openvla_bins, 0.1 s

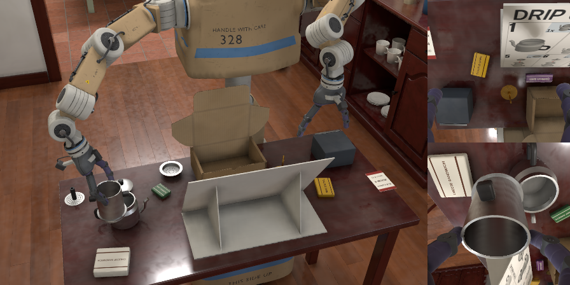R -298 131 1309, 37 74 56, 3 -61 79, 68, tips 0 -46 146, 0 39 147. L 322 -42 1361, 0 79 61, -96 17 -22, 126, tips 0 75 146, 0 -74 147. Base. Camera 1091, 0 -80 -61

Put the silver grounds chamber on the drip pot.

129 125 132 128 128 128 107 128 128 128 128 128 128 128 128 128 128 128 128 255 128 128 128 128 128 128 128 128 128
